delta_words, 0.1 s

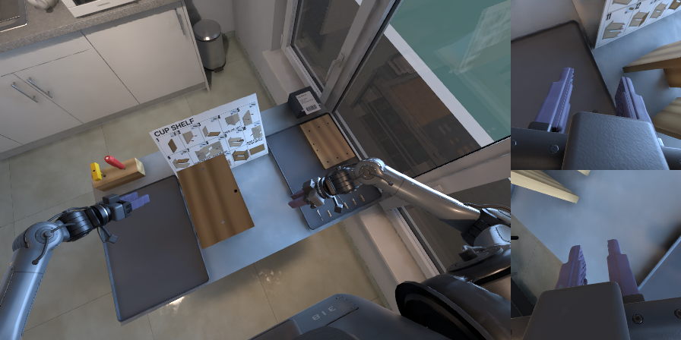R 144 808 159, -62 77 -15, 34 43 84, 26. L -414 775 163, 41 74 53, 91 -35 -22, 47. Base. Camera 965, 0 94 33, 100 0 0

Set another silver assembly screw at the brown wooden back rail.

R right 18 down 10 away 5 tipnear 3 cw 3 tipright 7 L left 17 down 4 tipnear 7 ccw 5 tipleft 2
